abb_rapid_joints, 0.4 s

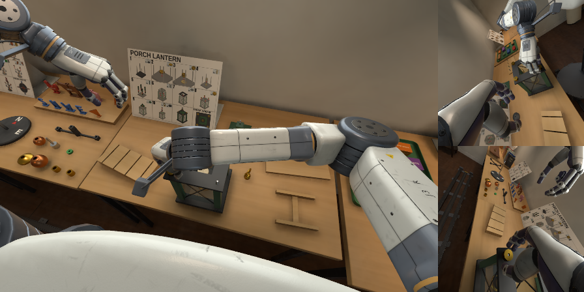R joints 71 -2 -90 112 43 -75 55, 331 203 985, 1 0 -100, 51 86 0, 34, tips 15 22 124, 24 72 126, 6 71 125, -10 40 66, -21 39 59. L joints 79 88 -71 103 123 -80 -61, 425 394 1107, 0 0 -100, -25 97 0, 44, tips 15 -17 124, 24 -77 125, 6 -76 125, -10 -40 66, -21 -39 59. Torso joints 755. Base. Head 14 55. Camera 120 17 1455, 56 14 -82, 24 -97 0
T_ROB_R: MoveAbsJ [71.3,-1.6,-90.1,111.6,42.8,-75.2,54.5], vmax, fine, tool0;
T_ROB_R: g_MoveTo 34.1;
T_ROB_R: Set_thumb [15.1,22.2,123.9];
T_ROB_R: Set_index [23.6,71.8,125.8];
T_ROB_R: Set_middle [6.0,70.8,124.8];
T_ROB_R: Set_ring [-9.7,39.8,65.7];
T_ROB_R: Set_little [-21.5,39.0,59.2];
T_ROB_L: MoveAbsJ [79.0,87.6,-70.5,103.1,123.5,-79.6,-60.7], vmax, fine, tool0;
T_ROB_L: g_MoveTo 43.8;
T_ROB_L: Set_thumb [15.0,-17.4,124.1];
T_ROB_L: Set_index [23.7,-76.5,125.1];
T_ROB_L: Set_middle [5.9,-75.9,125.0];
T_ROB_L: Set_ring [-9.5,-40.3,65.6];
T_ROB_L: Set_little [-21.5,-39.3,59.2];
Set_torso [754.7];
Set_base [0.0,0.0,0.0];
Set_head [13.7,55.1];

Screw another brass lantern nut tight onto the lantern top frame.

T_ROB_R: MoveAbsJ [71.2,-1.6,-90.0,111.6,42.7,-75.1,54.6], vmax, fine, tool0;
T_ROB_R: g_MoveTo 4.7;
T_ROB_R: Set_thumb [15.1,32.2,124.8];
T_ROB_R: Set_index [23.6,62.2,125.8];
T_ROB_R: Set_middle [6.0,59.9,125.4];
T_ROB_R: Set_ring [-9.7,39.8,66.0];
T_ROB_R: Set_little [-21.3,39.0,59.2];
T_ROB_L: MoveAbsJ [79.0,87.6,-70.5,103.1,123.5,-79.7,-60.8], vmax, fine, tool0;
T_ROB_L: g_MoveTo 43.7;
T_ROB_L: Set_thumb [15.1,-17.1,124.1];
T_ROB_L: Set_index [23.6,-76.7,125.1];
T_ROB_L: Set_middle [5.8,-75.9,124.9];
T_ROB_L: Set_ring [-9.6,-40.4,65.3];
T_ROB_L: Set_little [-21.3,-39.6,58.8];
Set_base [0.0,0.1,0.0];
